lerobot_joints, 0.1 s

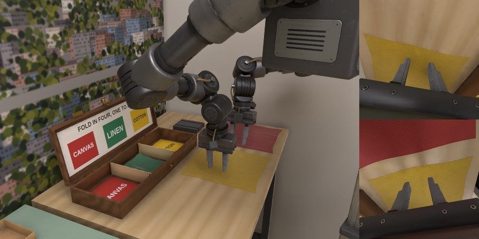R joints 37 30 -61 90 -80 -34 26, 408 -185 52, -6 17 -98, -95 -30 0, 38. L joints 52 11 -99 98 -68 -41 97, 340 30 54, 5 -14 -99, 95 30 1, 38. Torso joints 944. Base. Camera -197 745 553, 66 -66 -35, -71 -70 -1
{"right_j1.pos": 37.3, "right_j2.pos": 29.8, "right_j3.pos": -61.3, "right_j4.pos": 90.4, "right_j5.pos": -80.0, "right_j6.pos": -34.3, "right_j7.pos": 26.0, "right_grip.pos": 34, "left_j1.pos": 52.3, "left_j2.pos": 11.4, "left_j3.pos": -99.0, "left_j4.pos": 98.4, "left_j5.pos": -67.9, "left_j6.pos": -40.7, "left_j7.pos": 96.8, "left_grip.pos": 34, "t1.pos": 943.7, "forward.pos": 0.0, "left.pos": 0.0, "turn_left.pos": 0.0}

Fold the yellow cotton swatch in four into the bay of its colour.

{"right_j1.pos": 41.9, "right_j2.pos": 24.1, "right_j3.pos": -74.5, "right_j4.pos": 85.9, "right_j5.pos": -79.5, "right_j6.pos": -44.2, "right_j7.pos": 34.7, "right_grip.pos": 34, "left_j1.pos": 50.0, "left_j2.pos": 11.5, "left_j3.pos": -100.3, "left_j4.pos": 93.4, "left_j5.pos": -61.8, "left_j6.pos": -41.0, "left_j7.pos": 89.8, "left_grip.pos": 34, "t1.pos": 944.2, "forward.pos": 0.0, "left.pos": 0.0, "turn_left.pos": 0.0}
